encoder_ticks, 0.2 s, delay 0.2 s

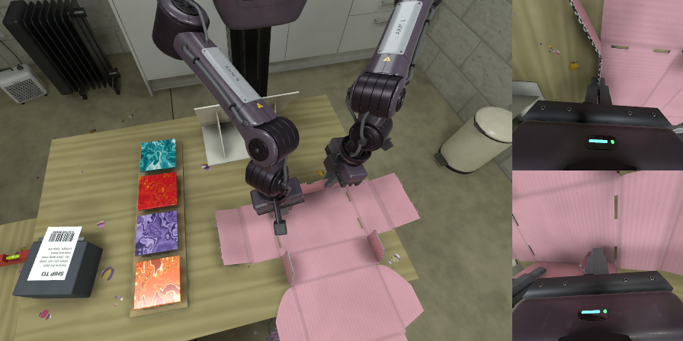R joints 91 5 -116 37 -63 32 -49, 656 -70 26, 1 25 -97, -1 -97 -25, 0. L joints 97 11 -114 57 -66 24 50, 614 63 48, 0 -17 -99, 100 0 0, 3. Torso joints 689. Base. Camera 889 -203 668, -49 12 -86, 22 97 1
3082,2101,726,2472,1328,2414,1490,0,3147,2171,755,2698,1294,2316,2618,3,689,0,0,2048

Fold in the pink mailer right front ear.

3087,2149,781,2594,1323,2334,1541,0,3146,2169,753,2695,1294,2319,2615,0,689,0,0,2048
